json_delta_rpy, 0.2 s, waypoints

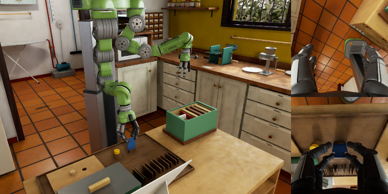R 294 -368 86, 15 -9 -98, 50 87 0, 37, tips 19 -27 147, 18 27 147, -18 22 149, -18 -21 149. L 394 354 256, 0 0 -100, 0 -100 0, 126, tips 18 74 147, 18 -74 147, -18 -74 147, -18 74 147. Base. Camera 787 -1255 725, -38 85 -38, 92 40 -1

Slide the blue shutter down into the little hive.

{"right": {"position": {"x": -0.4, "y": 0.1, "z": 1.8}, "thumb": {"thumb_x": 0.0, "thumb_y": 0.2, "thumb_z": 0.0}, "index": {"index_x": 0.0, "index_y": -0.1, "index_z": -0.2}, "middle": {"middle_x": 0.0, "middle_y": -3.8, "middle_z": -0.7}, "ring": {"ring_x": 0.0, "ring_y": 4.8, "ring_z": -1.1}}, "left": {"position": {"x": 0.1, "y": -0.1, "z": 0.0}}, "base": {"forward": -0.1, "left": 0.0, "turn_left": 0.0}}
